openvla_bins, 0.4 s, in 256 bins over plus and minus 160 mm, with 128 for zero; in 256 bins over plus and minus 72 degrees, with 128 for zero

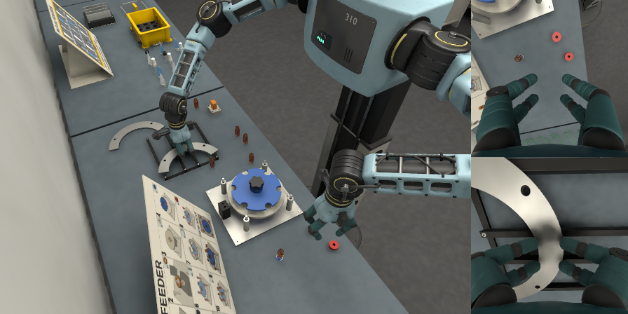R -195 -23 1203, 2 65 76, -45 -67 59, 25, tips 19 -21 108, 19 20 108, -19 20 108, -19 -21 108. L 223 172 798, 2 65 76, 99 -14 9, 36, tips 18 26 131, 19 -26 131, -19 -26 131, -19 26 131. Base. Camera 1753, -2 -65 -76

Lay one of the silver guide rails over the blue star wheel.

128 122 120 128 128 128 24 128 128 128 128 128 128 128 128 128 128 128 128 128 128 128 128 128 128 82 128 128 128 128 128 128 128 128 128 128 128 128 128 128 128
